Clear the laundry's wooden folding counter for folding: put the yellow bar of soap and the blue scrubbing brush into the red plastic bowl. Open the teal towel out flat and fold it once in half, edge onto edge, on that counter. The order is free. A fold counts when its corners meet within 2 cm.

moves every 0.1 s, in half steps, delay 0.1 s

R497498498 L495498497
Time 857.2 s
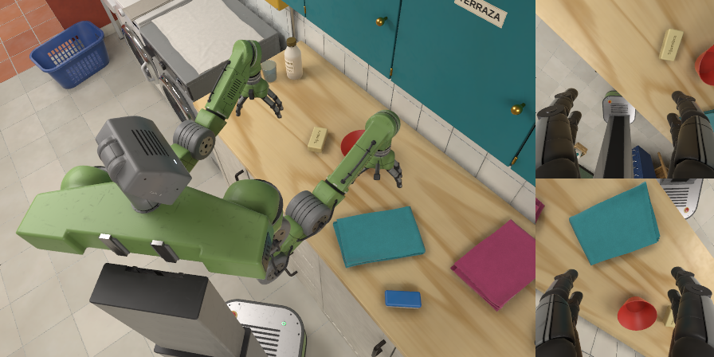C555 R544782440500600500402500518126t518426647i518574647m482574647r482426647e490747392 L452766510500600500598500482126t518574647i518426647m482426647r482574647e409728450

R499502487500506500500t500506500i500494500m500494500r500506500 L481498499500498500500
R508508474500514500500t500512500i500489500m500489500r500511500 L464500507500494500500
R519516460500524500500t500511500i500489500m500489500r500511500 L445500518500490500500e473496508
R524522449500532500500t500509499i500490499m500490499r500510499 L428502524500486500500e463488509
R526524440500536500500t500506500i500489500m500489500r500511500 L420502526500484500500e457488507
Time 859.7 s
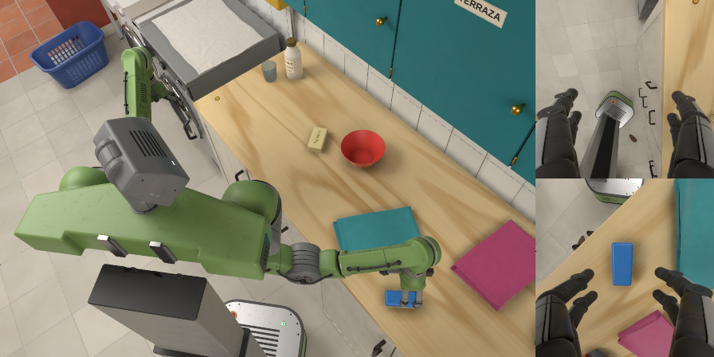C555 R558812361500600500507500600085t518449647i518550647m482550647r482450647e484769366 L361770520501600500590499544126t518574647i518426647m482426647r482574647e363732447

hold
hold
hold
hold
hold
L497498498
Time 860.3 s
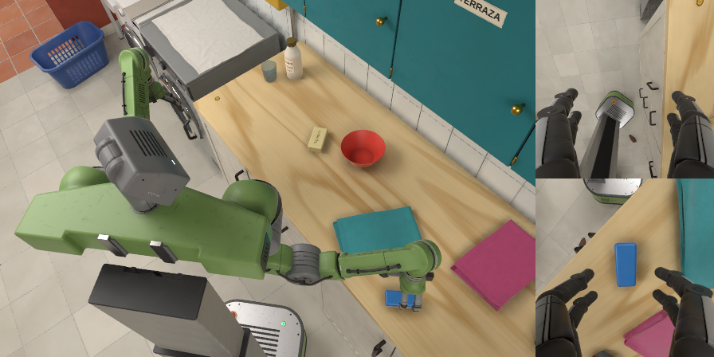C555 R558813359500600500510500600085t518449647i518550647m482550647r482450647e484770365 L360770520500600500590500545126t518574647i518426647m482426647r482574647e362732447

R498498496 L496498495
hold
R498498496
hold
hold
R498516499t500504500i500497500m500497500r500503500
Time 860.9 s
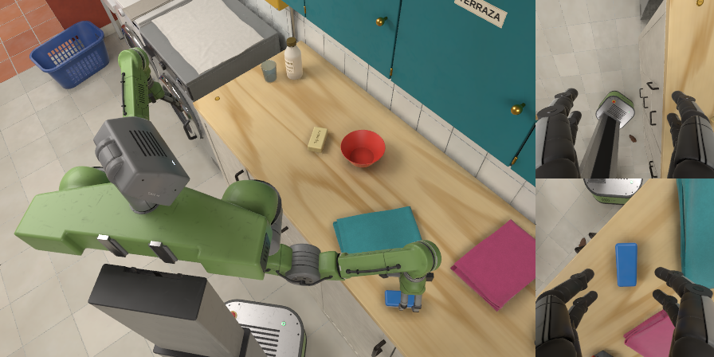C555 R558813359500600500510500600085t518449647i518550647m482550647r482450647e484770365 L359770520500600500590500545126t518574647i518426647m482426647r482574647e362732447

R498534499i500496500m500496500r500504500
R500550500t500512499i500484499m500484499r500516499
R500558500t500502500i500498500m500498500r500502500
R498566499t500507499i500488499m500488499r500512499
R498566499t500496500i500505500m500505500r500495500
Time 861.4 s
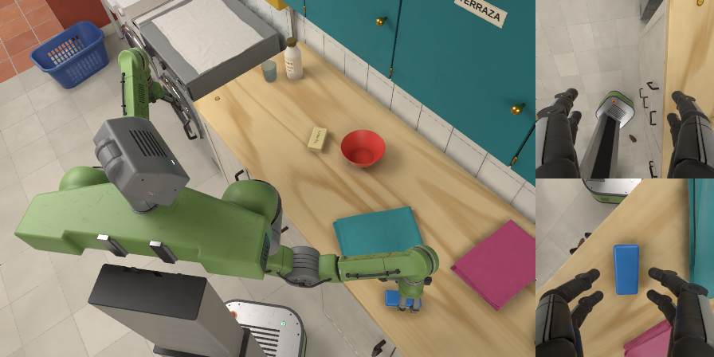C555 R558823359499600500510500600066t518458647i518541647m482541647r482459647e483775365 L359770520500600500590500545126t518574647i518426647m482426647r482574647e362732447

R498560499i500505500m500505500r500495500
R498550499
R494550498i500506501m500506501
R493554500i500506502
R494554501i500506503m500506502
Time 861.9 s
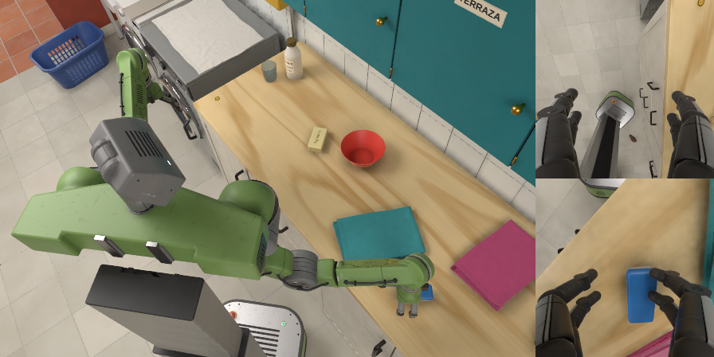C555 R559832359502600503510497599072t518454647i518542644m482542645r482455647e483779365 L358770520501600500590499545126t518574647i518426647m482426647r482574647e362732447

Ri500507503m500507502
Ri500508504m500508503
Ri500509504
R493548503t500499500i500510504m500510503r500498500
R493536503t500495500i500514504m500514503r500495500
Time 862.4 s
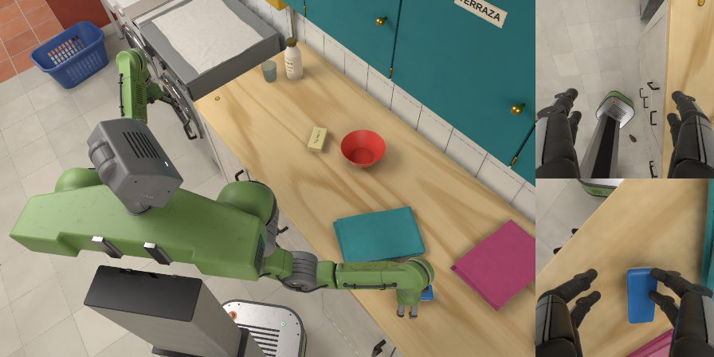C555 R559832359503600506509494599072t518454647i518543644m482543645r482455647e483780365 L358770519501600500590499545126t518574647i518426647m482426647r482574647e362732447

R496520499i500507503m500507502
R506480502i500497501m500497501
R509454504i500494499m500494499 L493496496
R514456507496498499500i500493499m500493499
R524464514i500496499 L491500496
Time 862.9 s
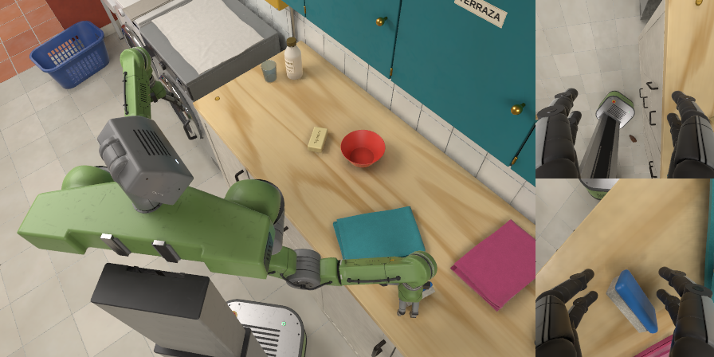C555 R560832361500600501510499600089t518450647i518555648m482555647r482450647e483779366 L360770520500600500590500544126t518574647i518426647m482426647r482574647e362732447

R533478519500498500500
R537488520500498500500
R529496514500498500500
R518498509500498500500 L502498497
hold
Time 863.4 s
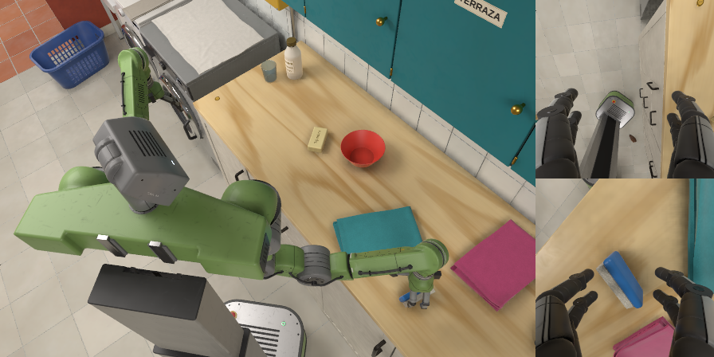C555 R567827365500600499508501600085t518449647i518551647m482551647r482450647e491776367 L359770520500600500590500545126t518574647i518426647m482426647r482574647e361731447

R499496497
hold
hold
R499498497500492500500
R501498496500482500500
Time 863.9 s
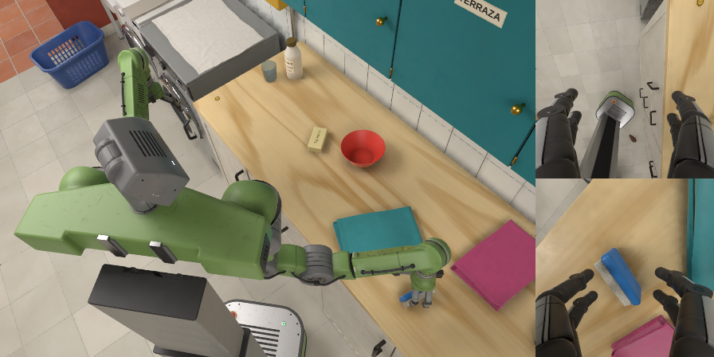C555 R568826365500600500507500600085t518449647i518551647m482551647r482450647e493775367 L359770520500600500589500545126t518574647i518426647m482426647r482574647e361731446

R502496494500474500500
R503496492500470500500
R502494489501466498500
R501494491501466498500
R501498491500466500500
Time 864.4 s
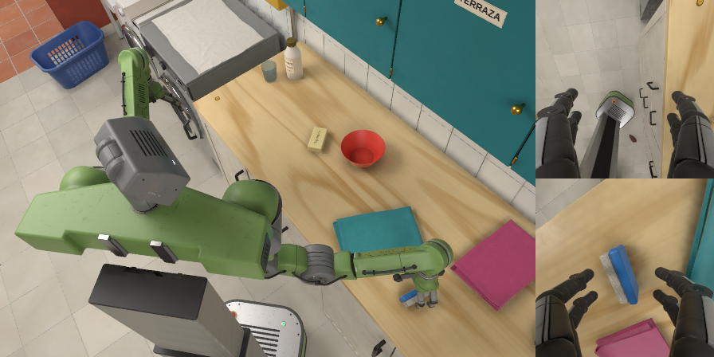C555 R569826364500600500484500599085t518449647i518551647m482551647r482450647e493774366 L359770520500600500590500545126t518574647i518426647m482426647r482574647e362731446

R503502492500468500500t500501500i500498500m500497500r500503500
R502514494500474500500t500507500i500492500m500492500r500508500
R501530496500482500500t500511500i500489500m500489500r500511500
R499542497500490500500i500495500m500495500r500505500
R499544497t500505500i500495500m500495500r500504500
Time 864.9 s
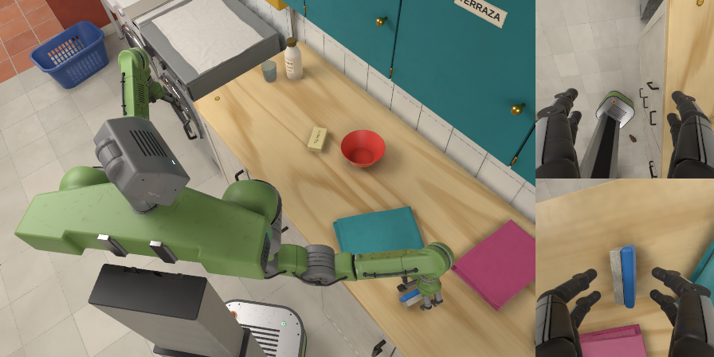C555 R570829363500600500459500591072t518456647i518544647m482544647r482457647e494774366 L359770520500600500590500545126t518574647i518426647m482426647r482574647e361731447

R498536496501498498500t500500499i500492499m500492499r500508499
R497524498t500507499i500481498m500482498r500518498
R498512499t500502500i500498500m500497500r500503500
R498502499t500499501i500505501m500505501r500494501
Ri500509501
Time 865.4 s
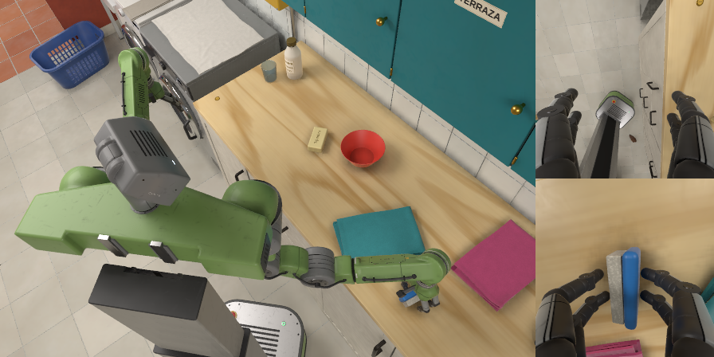C555 R570837362500600500457500590050t518464646i518530646m482530646r482470646e493777366 L359770520500600500590500545126t518574647i518426647m482426647r482574647e362731447

hold
Rt500503500i500496500m500496500r500504500
Rt500509500i500490500m500490500r500511500
Rt500512500i500488500m500488500r500512500
Rt500513500i500488500m500488500r500512500
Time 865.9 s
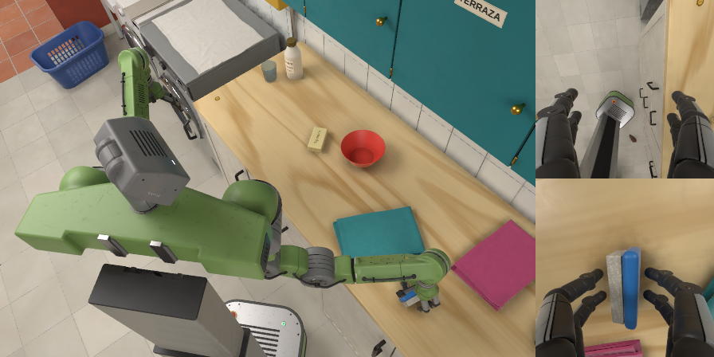C555 R570837362500600500457500590053t518465647i518534647m482534647r482466647e493777366 L359770520500600500590500545126t518574647i518426647m482426647r482574647e362731447

Rt500512500i500488500m500489500r500511500
Rt500507498i500490497m500490497r500510497
Rt500514495i500478492m500478492r500521492
Rt500522490i500467484m500467484r500532485
Rt500523490i500466484m500466484r500533485
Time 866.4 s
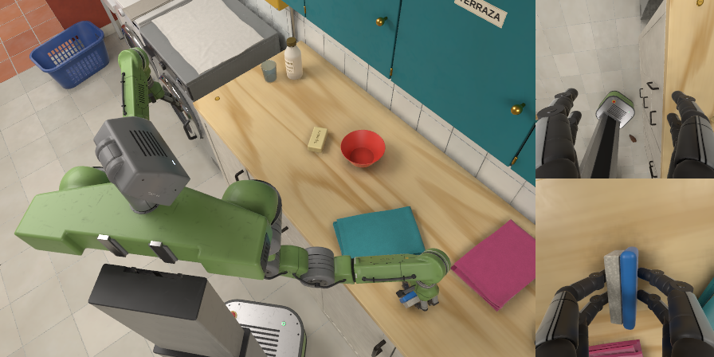C555 R570837362500600500457500590032t518476647i518524647m482524647r482476647e493777366 L359770520500600500590500545126t518574647i518426647m482426647r482574647e362731447

hold
hold
R497472505
R496446514
R495426526500502500500
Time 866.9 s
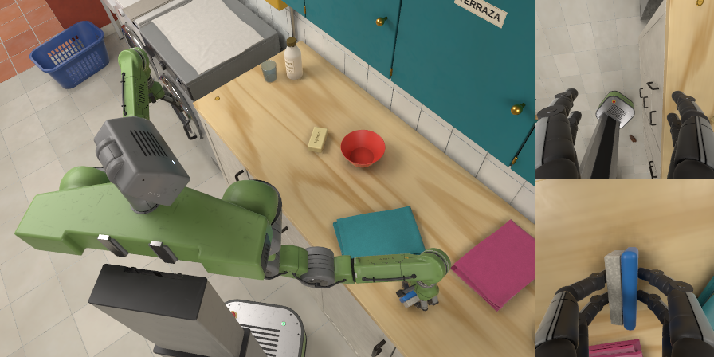C555 R570835363500600500457500590030t518477646i518524646m482524646r482477646e493777366 L359770520500600500590500545126t518574647i518426647m482426647r482574647e362731447

R490422537
R487430556503504499500
R483448575503508499500
R482466592503512499500e491486525 Le501502503
R480480602506514499500
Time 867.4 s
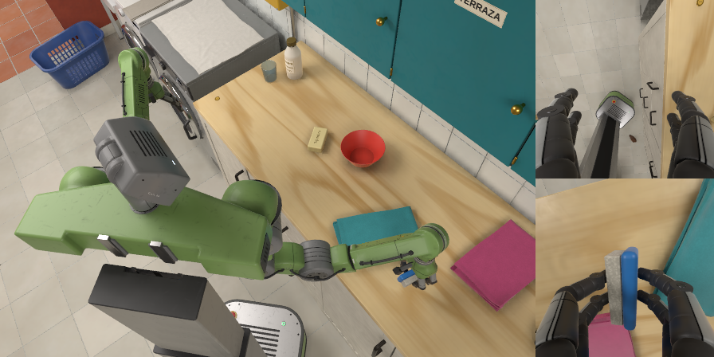C555 R568819373501600501459500591030t518477646i518524646m482524646r482477646e492772369 L359770520500600500590500545126t518574647i518426647m482426647r482574647e362732447

R478486605507514497500
R475490606507512500500
R478488605507512500500
R478488605507514497500
R478490605507514497500
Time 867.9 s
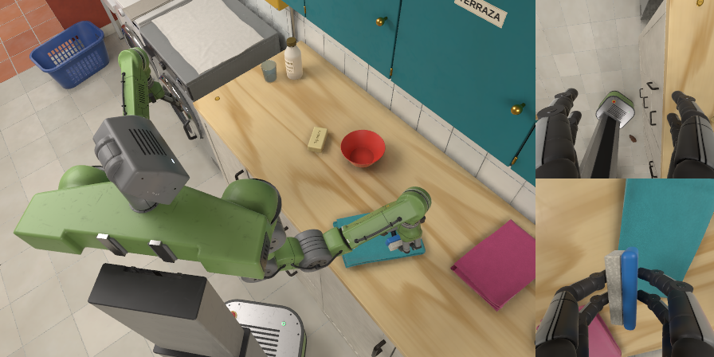C555 R563815401503600504471497596030t518477646i518524646m482524646r482477646e490772377 L359770520500600500589500545126t518574647i518426647m482426647r482574647e362732447

R478492605508514498500
R478492605508514498500
R478492605507514497500
R478494605506512499500
R478494605508512498500
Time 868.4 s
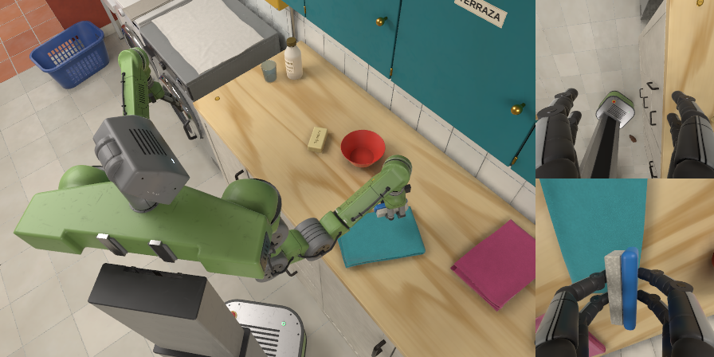C555 R557813432506599509485492599030t518477646i518524646m482524646r482477646e491773387 L359770520500600500589500545126t518574647i518426647m482426647r482574647e362732446

R478494605508514498500
R479496604508514498500
R478498605508514498500
R479498604508514498500
R479498606508512498500
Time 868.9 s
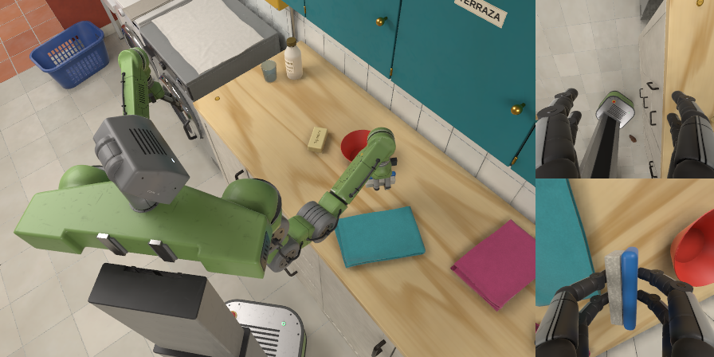C555 R552812461508599513497487599030t518477646i518524646m482524646r482477646e494772400 L359770520500600500590500545126t518574647i518426647m482426647r482574647e361732446

R479500606508512498500
R479500604508514498500
R478500601508514498500
R480502595508512498500
R482502584508510498500
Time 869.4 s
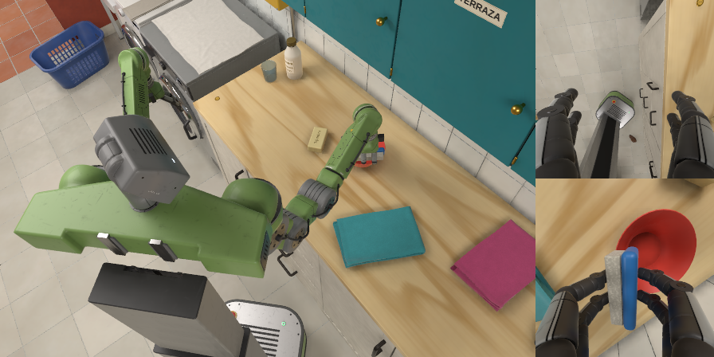C555 R546813490511598517509482598030t518477646i518524646m482524646r482477646e496765417 L359770520500600500590500545126t518574647i518426647m482426647r482574647e361732446

R488500562507508500500
R493498536
R497498515
R499496502503500499500
hold
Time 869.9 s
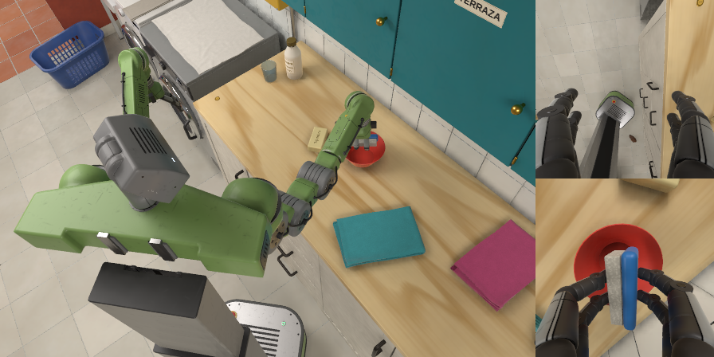C555 R543814505512597519515479597030t518477646i518524646m482524646r482477646e496758426 L359770520500600500590500545126t518574647i518426647m482426647r482574647e361732446

hold
hold
hold
R498512499
R500528500
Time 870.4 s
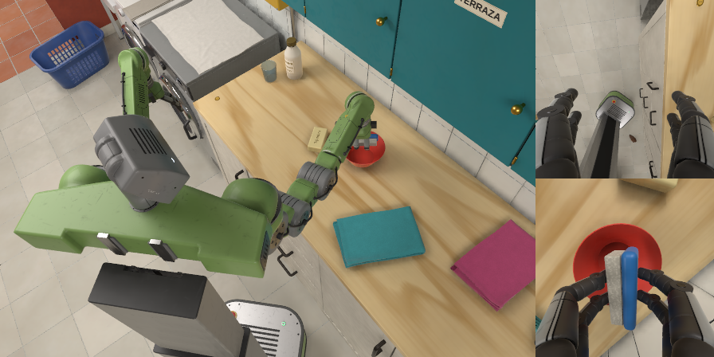C555 R544814505512597520515478596030t518477646i518524646m482524646r482477646e496758426 L359770520500600500589500545126t518574647i518426647m482426647r482574647e361732446

R500542500
R500546500
R500548500
R500544500
R498536499
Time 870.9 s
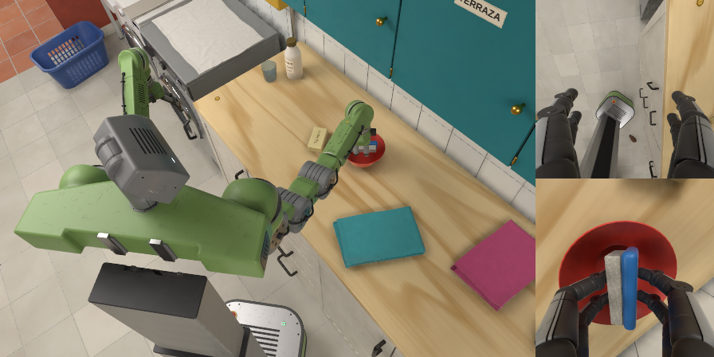C555 R544826506512597520515479597030t518477646i518524646m482524646r482477646e497759427 L359770520500600500590500545126t518574647i518426647m482426647r482574647e361732446

R497526498
R497516498
R499506497
hold
R498498496
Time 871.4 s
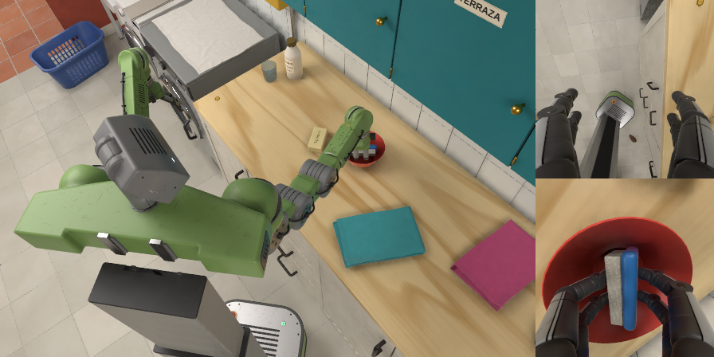C555 R544832506512597520515478597030t518477646i518524646m482524646r482477646e497758428 L359770520500600500589500545126t518574647i518426647m482426647r482574647e361732446

hold
hold
R498498496
hold
R497498493t500521491i500466483
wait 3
Rt500511497i500482494m500482494r500517495
Rt500501500i500499500m500499500r500501500
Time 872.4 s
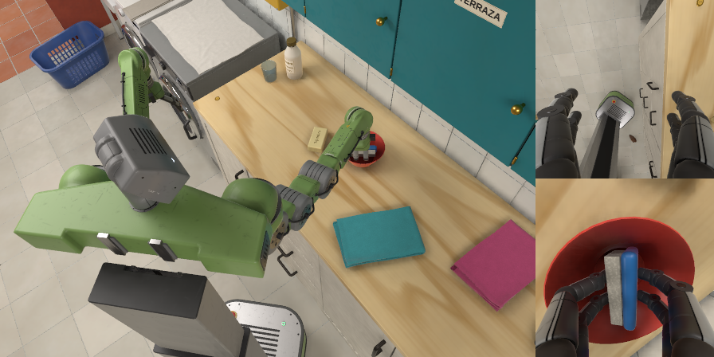C555 R544832506512597520515478596030t518477646i518523646m482523646r482477646e497759427 L359770520500600500589500545126t518574647i518426647m482426647r482574647e361732446

Rt500499500i500501500m500501500r500499500
Rt500499500i500501500m500501500r500499500
Rt500498500i500501500m500501500r500499500
Rt500498500i500502500m500502500r500498500
Rt500491500i500509500m500509500r500491500
Rt500491500i500510500m500510500r500489500
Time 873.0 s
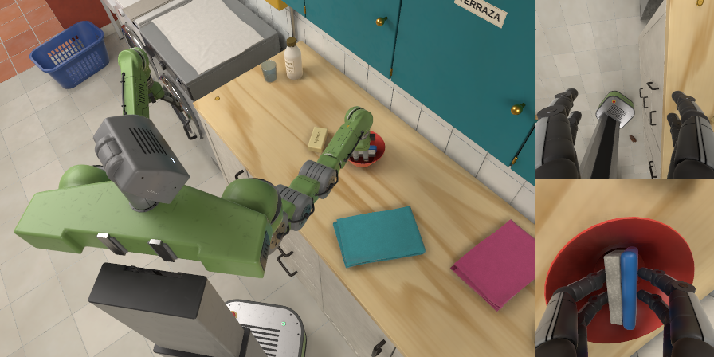C555 R544832506512597520515478596037t518474647i518527647m482526647r482474647e497759427 L359770520500600500589500545126t518574647i518426647m482426647r482574647e361732446

Rt500493500i500507500r500492500
hold
Rm500501500r500499500
hold
hold
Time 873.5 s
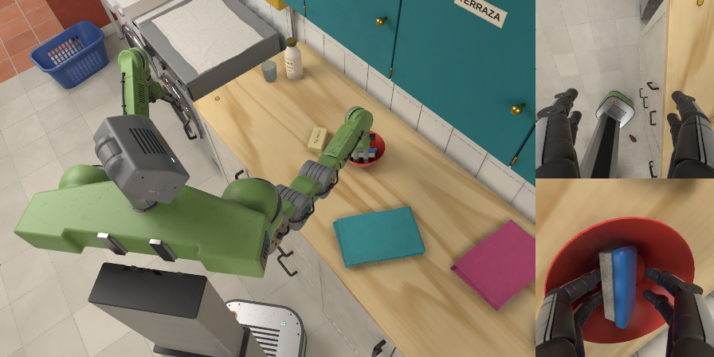C555 R544832506512597520515478596055t518464647i518535647m482536647r482464647e497759427 L359770520500600500589500545126t518574647i518426647m482426647r482574647e361732446

hold
R494476494
R492452490
R490434486
R488428485501496498500t500497500i500503500m500503500r500498500
R484436492499490497500t500492500i500509500m500508500r500492500
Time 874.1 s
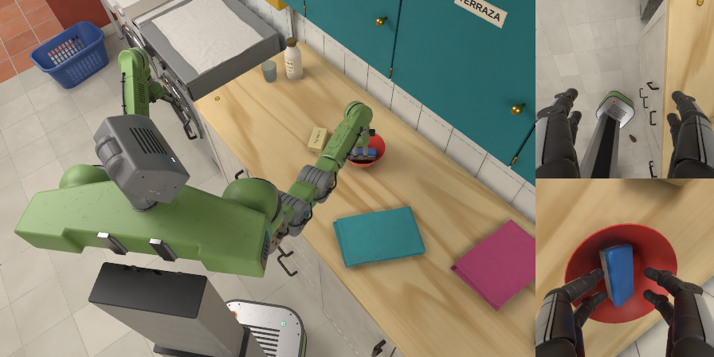C555 R543822504512597521514478596055t518464647i518535647m482536647r482464647e496761425 L359770520500600500589500545126t518574647i518426647m482426647r482574647e361732446

R479454498498484496500t500487500i500514500m500513500r500487500
R474474507499476494500t500484500i500517500m500517500r500483500
R469490510499468494500
R468498512500466493500
R467500514500464493500
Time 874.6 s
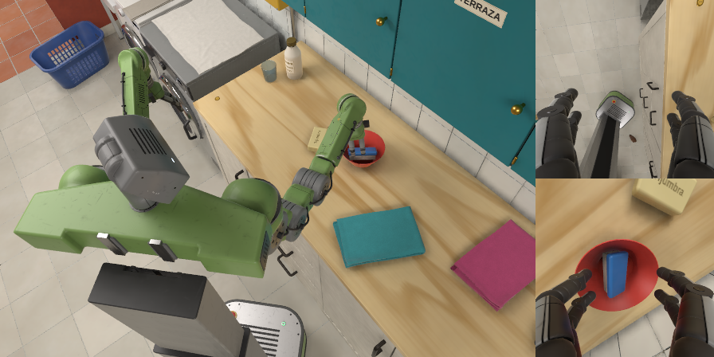C555 R537814505512597523496478597090t518447647i518553647m482553647r482447647e492763424 L359770520500600500590500545126t518574647i518426647m482426647r482574647e361732446

R467500514500464493500
R468498515501466491500
R468500512501466491500
R467502514501464491500
R468500515501464491500
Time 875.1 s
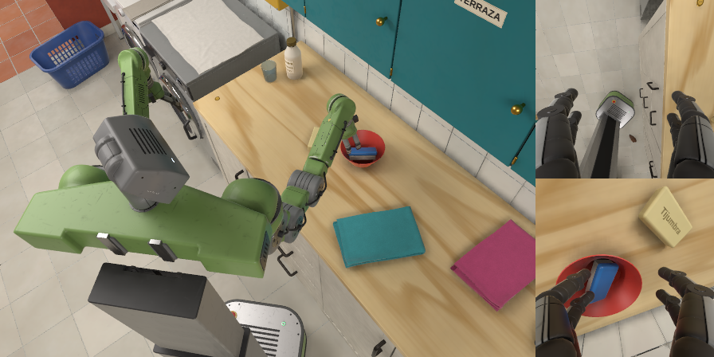C555 R528815510512596527461480590094t518445647i518555647m482555647r482445647e488764424 L359770520500600500590500545126t518574647i518426647m482426647r482574647e361732446

R468500515502466489500
R467500514501466488500
R468502512501466488500
R467500514501466488500
R469500513502466489500
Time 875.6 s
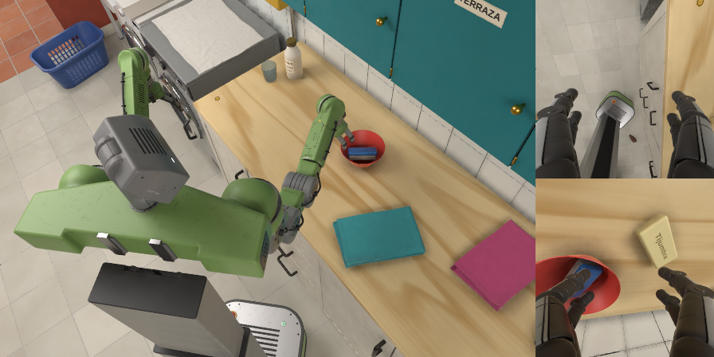C555 R520815515512594531433485572094t518445647i518555647m482555647r482445647e484766424 L359770520500600500590500545126t518574647i518426647m482426647r482574647e361732446

R468500515502466489500
R469502513501466488500
R468502512501466488500
R467504514501466488500
R466510515501472488500
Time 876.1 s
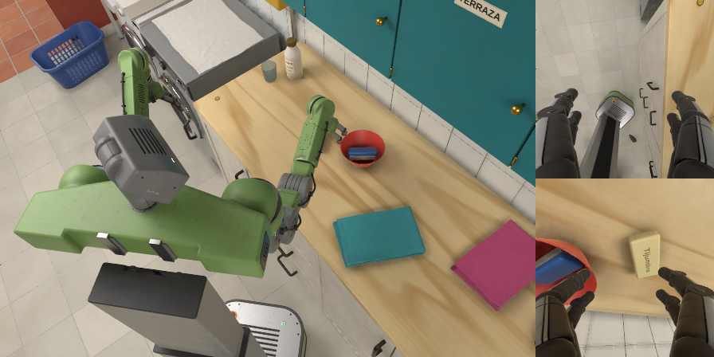C555 R511816519511593535412493547094t518445647i518555647m482555647r482445647e480767424 L359770520500600500590500545126t518574647i518426647m482426647r482574647e361732446

R463520516501478491500
R463534516501484496500
R466540515501492498500
R473532511
R484522506
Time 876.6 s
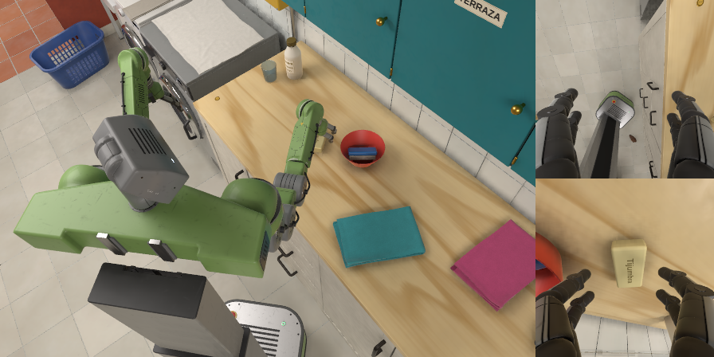C555 R502824524511592537406498533094t518445647i518555647m482555647r482445647e476768426 L359770520500600500590500545126t518574647i518426647m482426647r482574647e361732446

R492510502
R497502498
R499498497500498500500
hold
hold
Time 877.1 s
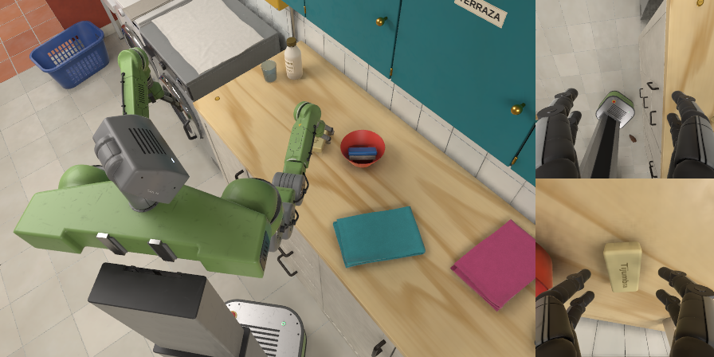C555 R501826525511592537405498533094t518445647i518555647m482555647r482445647e475768426 L359770520500600500589500545126t518574647i518426647m482426647r482574647e361732446

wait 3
R502498497
hold
R501498498
hold
hold
R502510501t500504500i500496500m500496500r500504500
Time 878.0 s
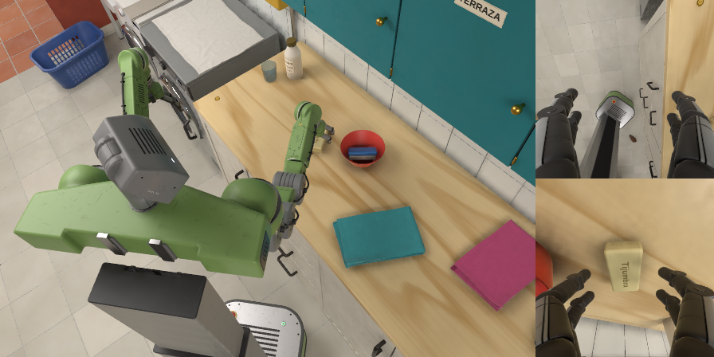C555 R501826525511592537406498533094t518445647i518555647m482555647r482445647e476767427 L359770520500600500590500545126t518574647i518426647m482426647r482574647e361732446

R503522507501498498500
R505532511t500501500i500501500m500501500r500501500
R504534512501496498500t500506500i500492500m500492500r500509500
R504534512t500499500i500498500m500498500r500501500
R503530509500498500500t500503500i500493500m500493500r500508500
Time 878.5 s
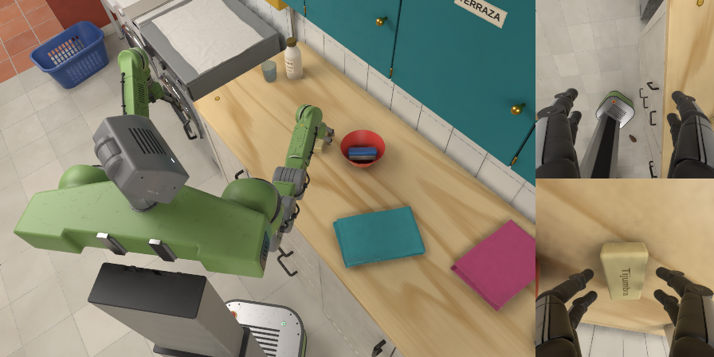C555 R502833529511592537405499531083t518451647i518550647m482550647r482451647e476765430 L359770520500600500590500545126t518574647i518426647m482426647r482574647e361732446

R501520506500498500500t500498500i500502500m500502500r500497500
R502510501
R501504498t500499500
hold
hold
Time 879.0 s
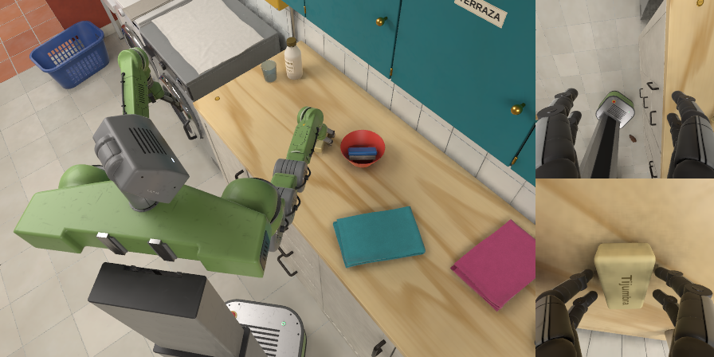C555 R503838531510592537405499530085t518449647i518550647m482551647r482450647e478761434 L359770520500600500589500545126t518574647i518426647m482426647r482574647e361732446

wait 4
R499496494
hold
hold
R498498496
Rt500505500i500498500m500498500r500503500
Rt500510500i500493500m500493500r500508500
Rt500512500i500489500m500489500r500512500
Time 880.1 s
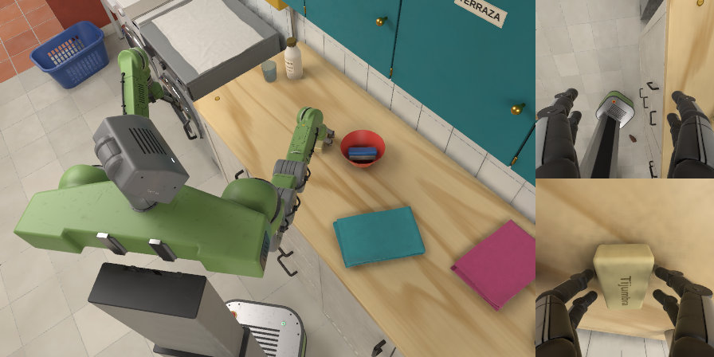C555 R502838530510592537405499530084t518450647i518550647m482551647r482450647e477761434 L359770520500600500590500545126t518574647i518426647m482426647r482574647e361732446

Ri500489500m500489500r500512500
Ri500489500m500489500r500512500
Rt500504500i500490500m500489500r500505500
Rt500504500i500495500m500495500r500499500
Rt500501500i500499500m500499500r500501500
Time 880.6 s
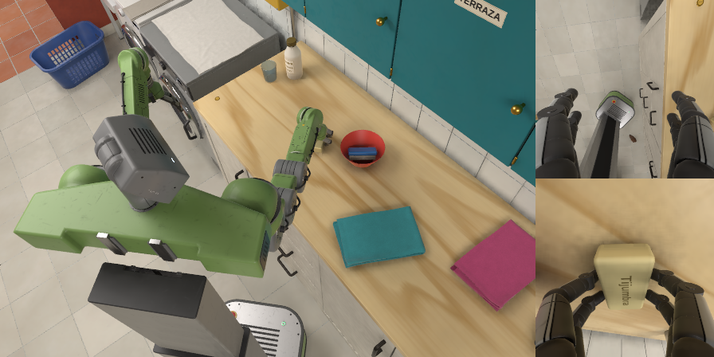C555 R502838530510592537405499530058t518462647i518536647m482536647r482463647e477761434 L359770520500600500589500545126t518574647i518426647m482426647r482574647e361732446

Rt500510498i500487497m500486497r500516497
Rt500519495i500473492m500473492r500530492
Rt500526493i500463487m500463487r500538487
R501496496
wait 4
R499494494
hold
hold
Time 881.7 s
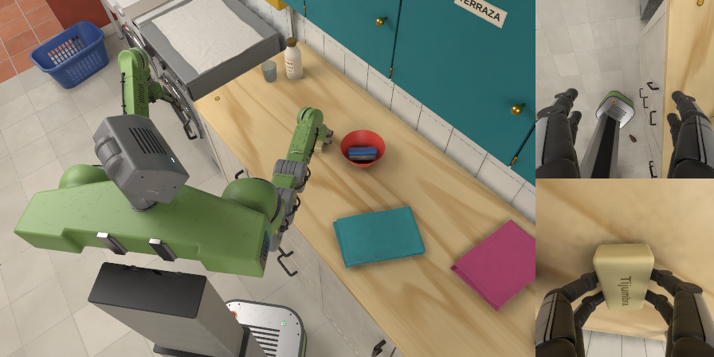C555 R502838530510592537405499530053t518465646i518534646m482534646r482465646e477762433 L359770520500600500590500545126t518574647i518426647m482426647r482574647e361732446

hold
R503468495
R508438491
R516416487
R524408482498498499500
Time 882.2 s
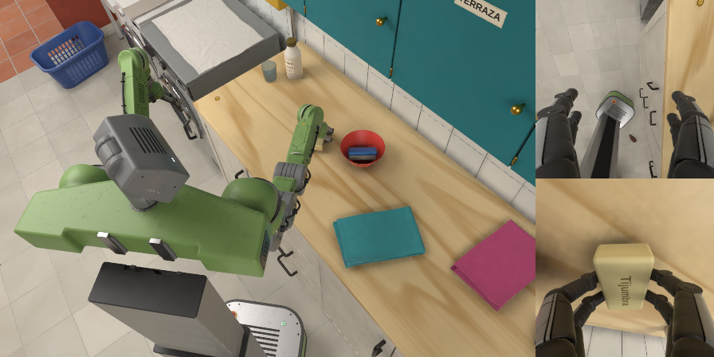C555 R503832530510592538404499530053t518465646i518534646m482534646r482465646e477763431 L359770520500600500590500545126t518574647i518426647m482426647r482574647e361732446

R541414475496498499500
R558432464492500502500
R576456455489500502500
R589472449487498501500
R597486442484498502500
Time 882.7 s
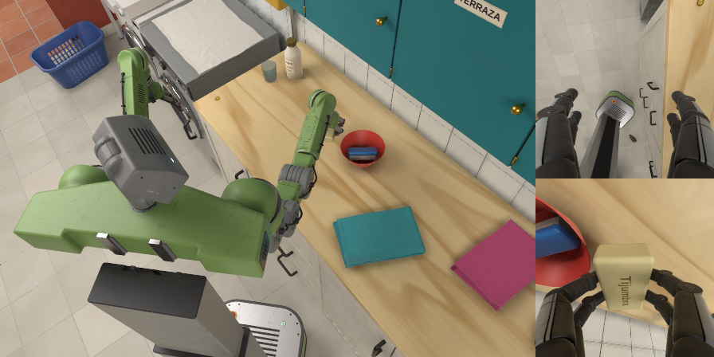C555 R515814523510594533404500529053t518465646i518535646m482535646r482465646e483762428 L359770520500600500589500545126t518574647i518426647m482426647r482574647e361732446

R597490442484498502500
R590494445484498502500
R578496451487498501500
R555496465490498501500
R534498475
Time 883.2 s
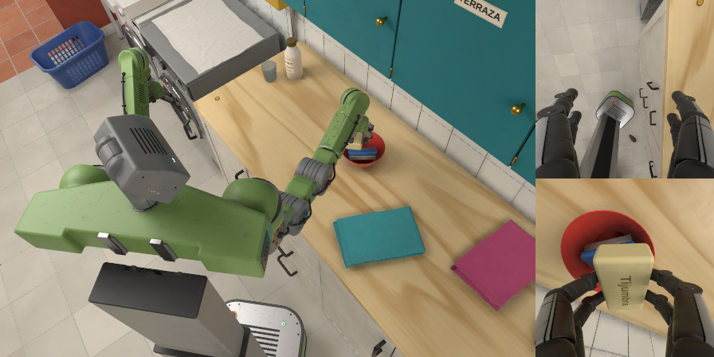C555 R539813509507597521404502526053t518465646i518534646m482534646r482465646e496755428 L359770520500600500589500545126t518574647i518426647m482426647r482574647e361732446

R513496487
R503496492498502499500
hold
R497496498
hold
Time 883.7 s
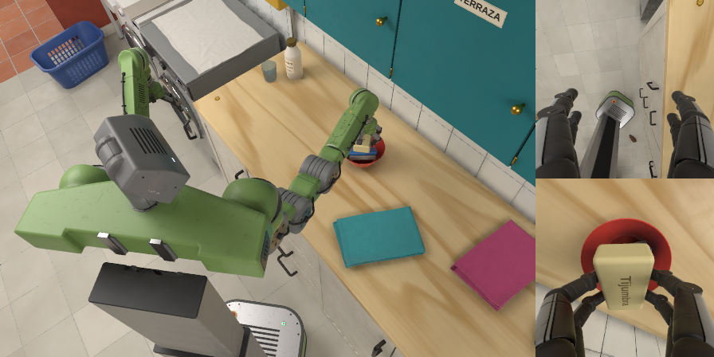C555 R544813506507598518404502526053t518465646i518534646m482534646r482465646e499753428 L359770520500600500589500545126t518574647i518426647m482426647r482574647e361732446

R498498496
R498510496
R498522499
R498530499
R498528499
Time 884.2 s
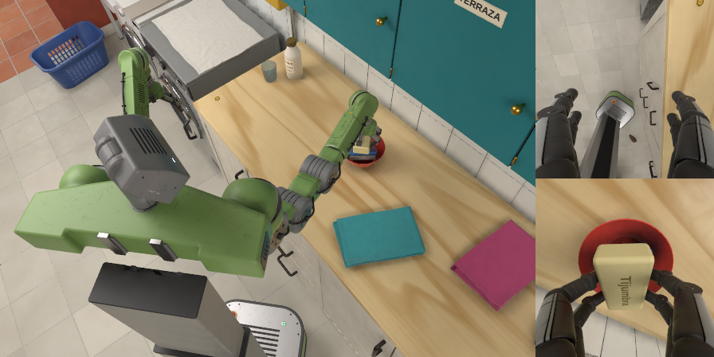C555 R544816506507598518404502527053t518465646i518534646m482534646r482465646e499753428 L359770520500600500590500545126t518574647i518426647m482426647r482574647e361732446

R497528498
R497520498
R498510496
R498506496
hold
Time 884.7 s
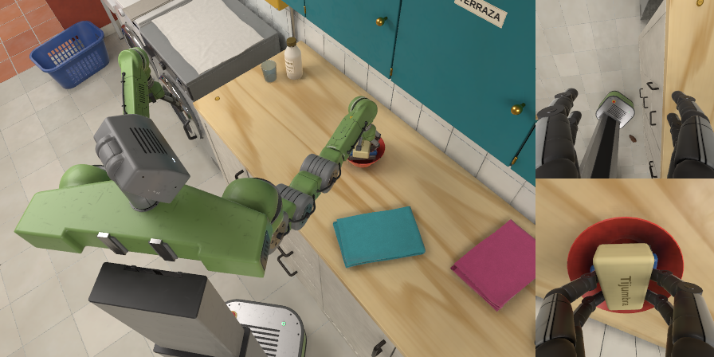C555 R544823506507598518404502527053t518465646i518534646m482534646r482465646e499754429 L359770520500600500590500545126t518574647i518426647m482426647r482574647e361732446

hold
hold
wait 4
R496496495
hold
hold
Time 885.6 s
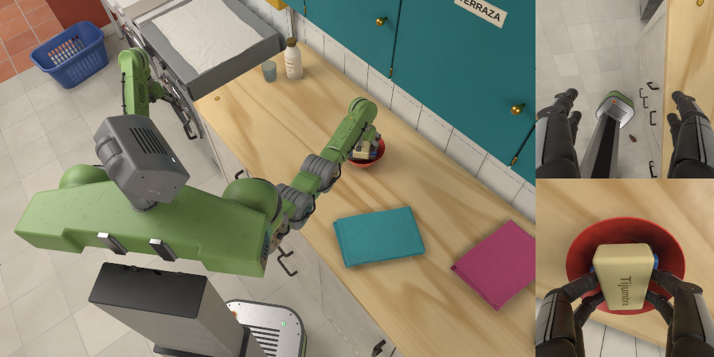C555 R544824506508598518404502527053t518465646i518534646m482534646r482465646e499754429 L359770520500600500589500545126t518574647i518426647m482426647r482574647e361732446

hold
R497498498t500513498i500481496m500481496r500519496
Rt500499500i500499500m500499500r500501500
Ri500501500m500501500r500499500
Rt500499500i500501500m500501500r500499500
Rt500499500i500502500m500501500r500499500
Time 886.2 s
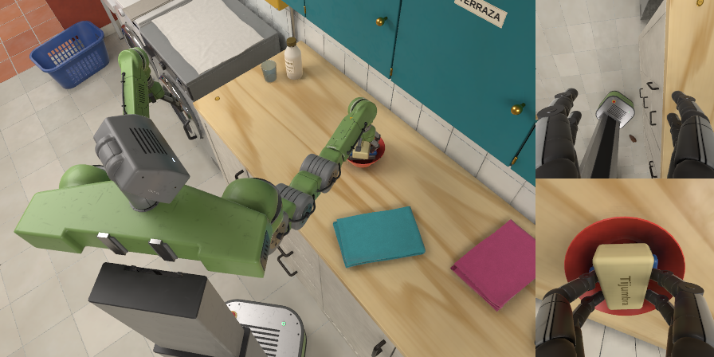C555 R544824506507598518404502527058t518463646i518536647m482536647r482463647e499754429 L359770520500600500590500545126t518574647i518426647m482426647r482574647e361732446

Rt500498500i500502500m500502500r500498500
Rt500493500i500508500m500508500r500494500
Ri500506500m500507500r500494500
Rt500496500r500496500
hold
